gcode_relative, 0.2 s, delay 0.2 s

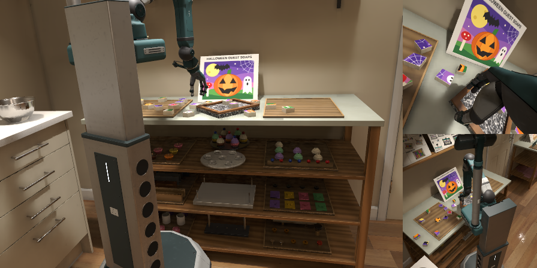R 484 22 101, -10 10 -99, 99 -12 -11, 57, tips 15 11 124, 21 83 126, 4 83 126. Base. Camera -832 -954 402, 77 56 -31, 57 -82 -6

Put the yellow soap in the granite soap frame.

G91 G1 X2.2 Y63.6 Z-0.2 A2.8 B-0.5 C3.9 S57.4
